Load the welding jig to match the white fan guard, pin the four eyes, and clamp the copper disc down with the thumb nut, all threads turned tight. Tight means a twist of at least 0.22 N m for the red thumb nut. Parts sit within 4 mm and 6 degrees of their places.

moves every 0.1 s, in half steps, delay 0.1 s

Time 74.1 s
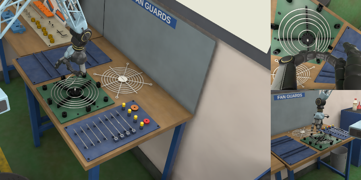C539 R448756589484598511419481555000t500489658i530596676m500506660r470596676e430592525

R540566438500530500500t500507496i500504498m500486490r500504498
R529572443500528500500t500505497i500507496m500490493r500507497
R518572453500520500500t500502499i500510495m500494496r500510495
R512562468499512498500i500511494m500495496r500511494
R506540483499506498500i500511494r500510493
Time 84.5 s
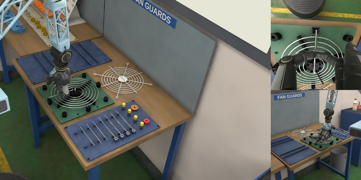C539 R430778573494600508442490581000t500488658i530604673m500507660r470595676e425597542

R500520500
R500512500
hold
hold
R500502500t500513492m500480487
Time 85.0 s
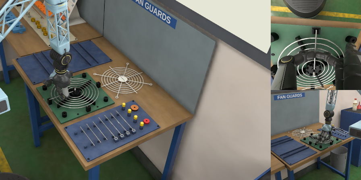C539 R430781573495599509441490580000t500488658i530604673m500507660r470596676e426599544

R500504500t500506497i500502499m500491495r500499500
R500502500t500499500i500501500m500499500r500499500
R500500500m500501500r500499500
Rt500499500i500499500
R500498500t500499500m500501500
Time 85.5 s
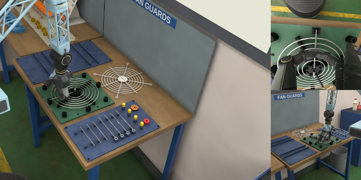C539 R430781573495599509441490580000t500487659i530604673m500508661r470597675e426599544

R500496500t500498500i500502499m500502500r500501500
R500490500t500495500i500508495m500506500r500507497
R500472498t500492499i500515490m500510499r500517491
R504450493500504500500i500518487r500520488
R518422471501518502500m500506500r500517488
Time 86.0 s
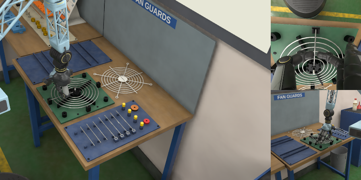C539 R430776573495600508442490581013t500480658i530610669m500516660r470611668e423595541

R534408449503534503500t500498500i500509493r500512491
R551430420503552503500i500505496r500508493
R561466404503564503500i500505496
R567492397503568503500
R568498395506568501500i500505496r500503497e527496418
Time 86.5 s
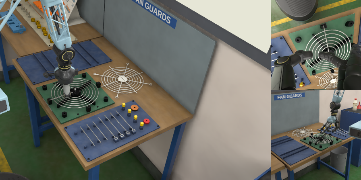C539 R443762554498599513482487598018t500478658i530620662m500519660r470620661e422583516

R566500393506568500500i500505495r500503497e524496423
R566500395504570499500r500503497e520500422
R568502394504572499500i500504496e518502420
R572502388504574499500r500503497e517504418
R575506383505578497500r500503497
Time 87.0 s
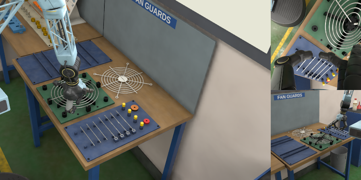C539 R460762527508598517543482588018t500478658i530621661m500519660r470618663e427583495

R571522390503574497500r500503497
R559546406503564497500
R543566435501544496500i500505496r500505496
R526576461501526496500
R510564484499512498500
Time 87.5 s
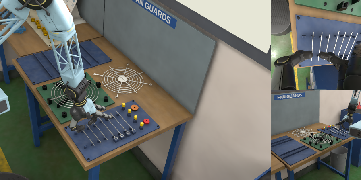C539 R474774506517598513579479558018t500478658i530624658m500519660r470618663e440594477

R503540497i500501499r500505496
R500518502r500505496
hold
R498502501
Rr500502498
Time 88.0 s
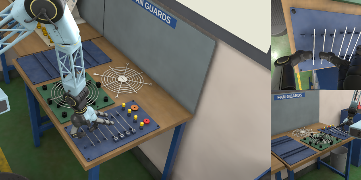C539 R474780505518598512580478556018t500478658i530625657m500519660r470623659e445599475

hold
R500500500
hold
R500504500
R500514500502498500500
R500526500
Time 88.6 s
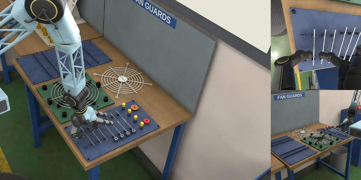C539 R474780505518598512580478557018t500478658i530625657m500519660r470623659e446601474

R500530500502498500500
R500524502
R498514501
hold
R500500500
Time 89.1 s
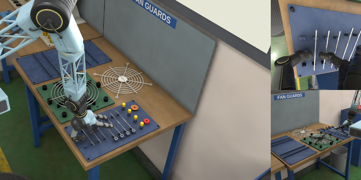C539 R474786506517598514579478557018t500478658i530625657m500519660r470623659e450606471

hold
Rt500501500r500502498
Rt500504500m500496500
Rt500505500m500495500
Rt500505500m500495500
Rt500504500m500495500
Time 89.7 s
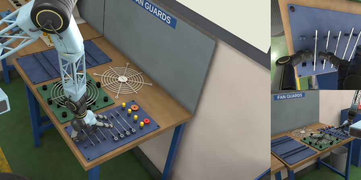C539 R474786506517598514579478557010t500482658i530625657m500515660r470622660e450606471

Rt500504500m500495500
Rt500504500m500495500
Rt500504500m500495500
Rt500504500m500496500
R500496500t500500499m500499499
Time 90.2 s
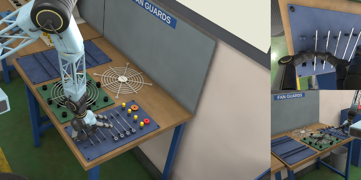C539 R474786506517598514579478557000t500487659i530625657m500509661r470622660e450606471

R500490500t500504497i500497503m500492495r500501499
R500472500t500502498i500495504m500495497r500499500
R500450502t500503498m500495497r500499501
R490434524i500497503r500499500
R477434556498500501500t500504498i500494504m500494497r500501499e446438573
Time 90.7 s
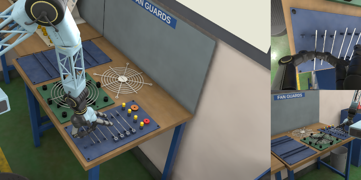C539 R473775508517598514579478557000t500488657i530620661m500507659r470618662e443597475

R465448588497500503500i500493505m500493497e455450598
R457472613497500503500i500495504m500493496r500495504e470470610
R450490625497500503500t500505497i500496503m500492495e483488609
R452500624497500503500t500506497i500496503m500491495e489500600
R454500618497500503500m500490494r500497502e487502592
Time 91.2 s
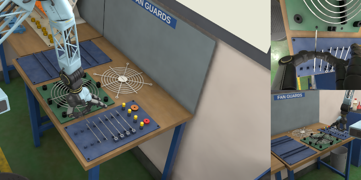C539 R462770537515598511580482557000t500488658i530612667m500507660r470614666e435590500

R454500616497500503500i500496502m500489494r500498501e493508575
R454500618499500504500t500507496i500497502m500489493r500497502e507516547
R453500620499500506500i500497502m500488493r500496502e510520542
R449500627499500506500t500508495i500497502m500487492r500495503e509524554
R447498637497500503500e506526566
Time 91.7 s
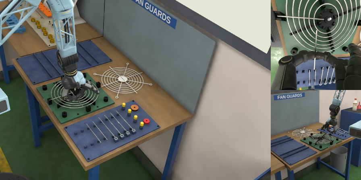C539 R451770564511599509580486558000t500488658i530608669m500507660r470609669e436594516

R443500642497500503500t500509495i500497502m500485491r500496502e508532568
R447500635499500504500e508536568
R450502625499500504500t500510494i500497502m500484489r500496502e507536564
R457510605e507538562
R471528573500500502500t500511493i500497501m500483488r500497502e508540558
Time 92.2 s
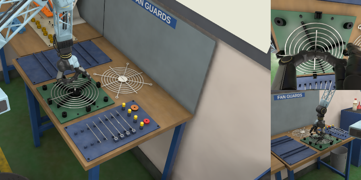C539 R437771596509599506581489558000t500488658i530604672m500507660r470604671e438603532

R485536542
R494530517t500512493i500497501m500481487r500496502
R497518503t500512492i500497502m500481486r500496502
hold
Rt500513492i500496502m500479485r500497502
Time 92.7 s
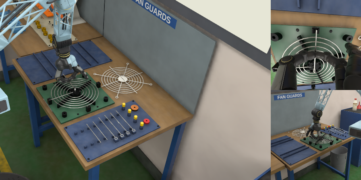C539 R435777602508599506581490558000t500488658i530600674m500507660r470599674e439608540

hold
Rt500513491i500496501m500478484r500497502
R502500500
hold
hold
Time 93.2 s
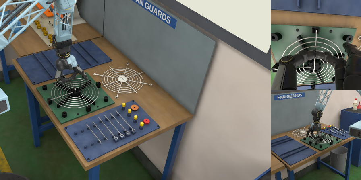C539 R435777602508599506581490558000t500488658i530595675m500507660r470596676e439608540

hold
R500508500498500500500
R500518500498498500500i500499501r500499500
R500522500498498500500
R500518500
hold
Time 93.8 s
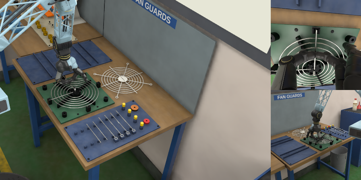C539 R435781602508600505580490559000t500488658i530594676m500507660r470595676e440611542

hold
hold
R500502500
hold
hold
Rt500510494m500483488
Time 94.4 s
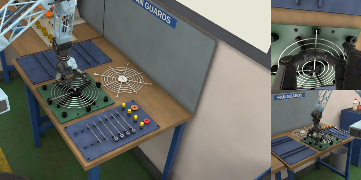C539 R435781602509599505580490559000t500488658i530594676m500507660r470595676e439611543

R500502500t500503498m500494496
Rt500499500m500500501
R500500500m500501500
Rt500499500
R500498500t500498500m500502500
R500496500t500496500m500504500
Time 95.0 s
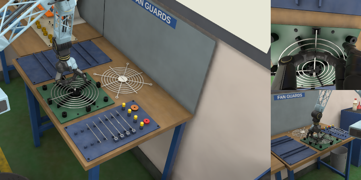C539 R435781602509599505580490559000t500487658i530594676m500508661r470595676e439611543

R500490500t500493500i500510495m500508500r500509496
R500474500t500491500i500519489m500511500r500517490
R501454496t500494500i500522487r500520488
R512424478i500519487r500516489
R524406453500500498500i500513490r500513491
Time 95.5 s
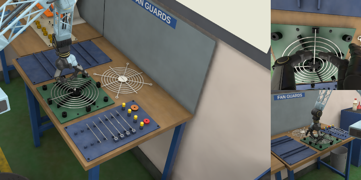C539 R436772601509599505580490559017t500479658i530616664m500519661r470614665e438605536

R542422416502500499500i500508493r500509493e478430401
R553456388502500499500i500505496m500500499r500506495e483444403
R563486372502502499500
R566496368503502497500r500504496
R566500368
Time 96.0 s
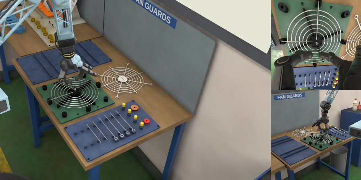C539 R450761574511599508580486558018t500478658i530624657m500519660r470621661e434592512

R564500370501500496500
R566502368503500497500e493484422
R564500370503500497500e491486423
R563498372503502497500e494490418
R563500374501502496500e499498413
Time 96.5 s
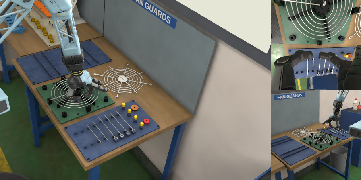C539 R466761542514598511580482557018t500478658i530624657m500519660r470622660e433588491

R562508377501500496500e505506415
R559516383503500497500e509514418
R546528407503502497500e517520451
R533540434e525522492
R521546456499500498500e533528506
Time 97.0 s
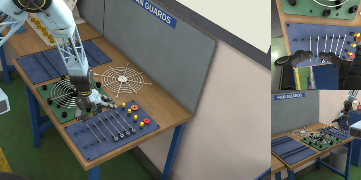C539 R479767516517598513580479556018t500478658i530624657m500519660r470622660e437592474

R516548471e537538483
R511546480e541548453
R507546489e540554440
R505536495500500498500e530542454
R502524499e519528476
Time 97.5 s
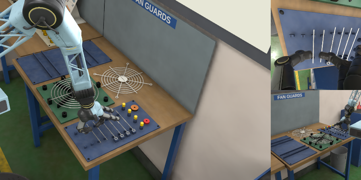C539 R482778511517598512579479557018t500478658i530624657m500519660r470622660e446603466

R500510500e509512490
hold
hold
hold
R498514500
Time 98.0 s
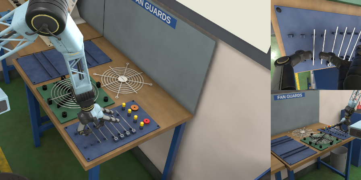C539 R482780511518598513579478557018t500478658i530624657m500519660r470622660e447604465

R498528500
R499536498
R502528500
R500516502
hold
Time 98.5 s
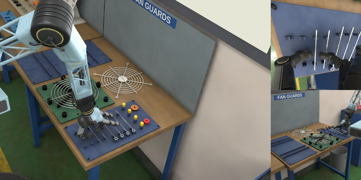C539 R481786511518598513579478557018t500478658i530624657m500519660r470622660e452612460

hold
hold
R500500500t500502500m500499500r500503497
Rt500505500m500495500
hold
Rt500505500m500495500
